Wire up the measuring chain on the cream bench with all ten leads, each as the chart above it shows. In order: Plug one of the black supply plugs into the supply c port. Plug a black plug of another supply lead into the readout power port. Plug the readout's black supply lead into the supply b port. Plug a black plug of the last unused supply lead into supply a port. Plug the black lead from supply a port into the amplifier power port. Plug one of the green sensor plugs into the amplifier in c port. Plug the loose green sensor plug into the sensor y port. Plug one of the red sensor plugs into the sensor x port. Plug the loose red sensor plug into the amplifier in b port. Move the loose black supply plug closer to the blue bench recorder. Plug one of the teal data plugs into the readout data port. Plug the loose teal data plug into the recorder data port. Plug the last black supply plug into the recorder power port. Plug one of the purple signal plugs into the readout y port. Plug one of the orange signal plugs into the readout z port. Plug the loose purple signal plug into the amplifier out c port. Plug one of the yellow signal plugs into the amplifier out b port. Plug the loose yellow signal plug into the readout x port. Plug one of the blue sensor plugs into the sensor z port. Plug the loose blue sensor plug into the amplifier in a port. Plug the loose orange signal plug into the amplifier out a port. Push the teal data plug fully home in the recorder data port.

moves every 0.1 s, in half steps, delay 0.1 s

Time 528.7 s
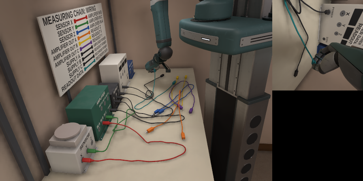C526 R516615560526553581405527512006t515538623i524559625m506560625e527488523

R467482502517460461500
R467492502517460461500t502520491
R466502504519462462500i497487495
R467512502518462464500
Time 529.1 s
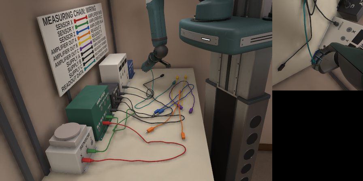C526 R508613562512535593416554491006t515538623i524560625m507560625e523487520

R469516503519462462500
R469518503521460463500
R466518504521460463500
R466520504521462463500
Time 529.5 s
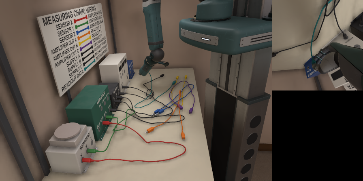C526 R501616563491520598440577479007t515538623i523560625m507560625e519492519

R468520505520462465500
R468520505519464467500
R466524506516470474500
R466532506512478481500
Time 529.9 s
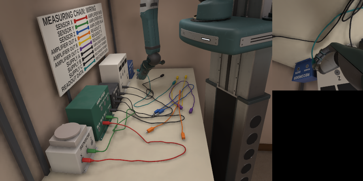C526 R493620564470510595466592479007t515538623i523560625m507560625e516498518

R468538505506484489500t503517494i498487495m499490495
R471538504502490494500t503519492i498486494m499489494
R475532503
R480524501500498500500t503520492
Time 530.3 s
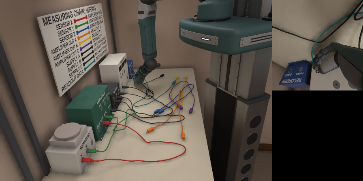C526 R486628565462509592473594480007t515538623i523560625m507559625e514507516

R489512500500498500500t503516494i498489496m499491496
Rt503513495i499490496m499492496
hold
hold
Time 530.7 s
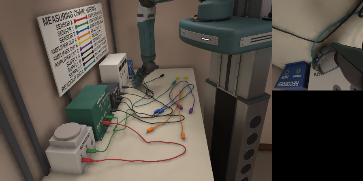C526 R485630565462509592474594480007t516537623i524560625m506559625e514508516

R496500499498492489500i498490497m500493497
R492500499498484476500
R491498501497480473500
R493498502497480475500
